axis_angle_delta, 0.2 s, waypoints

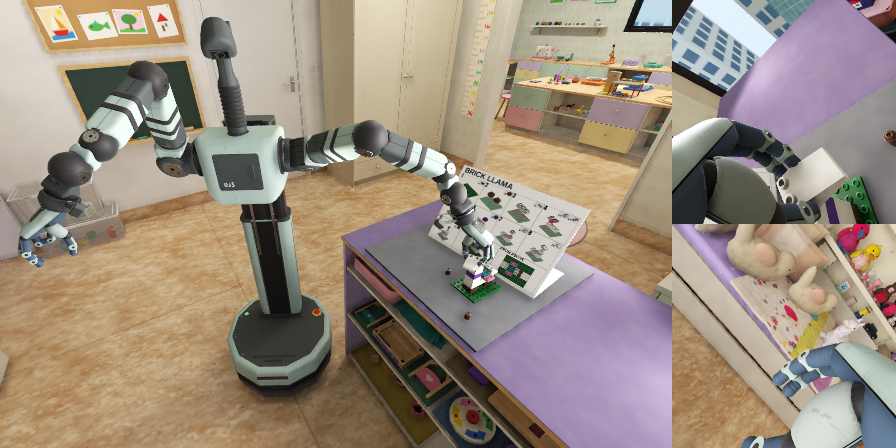R 523 -302 333, 0 0 -100, 50 -87 0, 47, tips 13 9 104, 20 69 105, 5 69 105, -8 34 55. L 359 706 157, 0 0 -100, -62 -78 0, 26, tips 13 -18 104, 21 -57 105, 6 -57 105, -8 -36 47. Base. Camera 1064 322 752, -84 -1 -55, 0 100 -3

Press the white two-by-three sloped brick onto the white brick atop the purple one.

right position: 0.0 0.0 0.0; gripper: 4.7; thumb: 0.0 0.0 0.0; index: 0.0 0.0 0.0; middle: 0.0 0.1 0.0; ring: 0.0 0.0 0.0
left position: -1.1 1.4 0.6; rotation: 0.00 0.00 -1.00 12.2; gripper: 1.1; thumb: 0.3 -2.6 -0.8; index: -0.2 1.3 -0.4; middle: -0.1 1.1 -0.4; ring: 0.0 0.0 0.0
base: 0.0 0.0 0.0
